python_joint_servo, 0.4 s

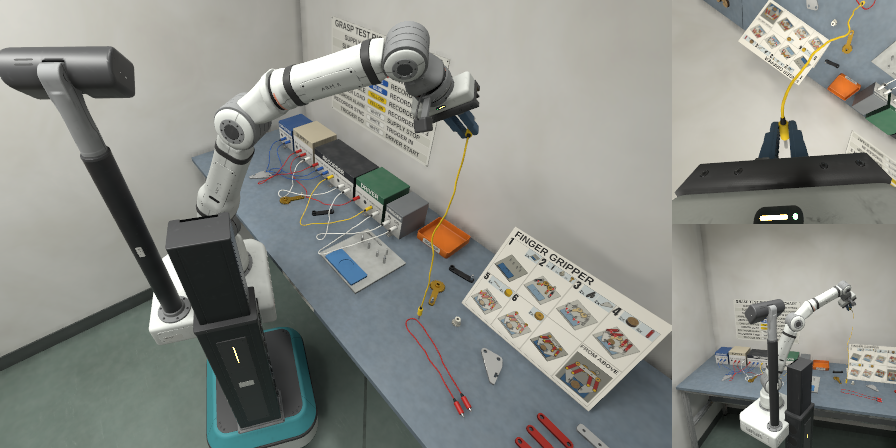R joints 123 18 49 25 75 -87, -202 -563 656, 2 -70 -71, 57 59 -57, 13. Torso joints 519. Base. Camera -780 -143 1015, 71 -19 -68, -25 -97 1
arm.servo_j([2.151, 0.313, 0.863, 0.432, 1.311, -1.524])
arm.gripper.move(0.013)
torso.move(0.519)
base.move(0.000, 0.000, 0.000)

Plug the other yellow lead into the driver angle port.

arm.gripper.move(0.000)
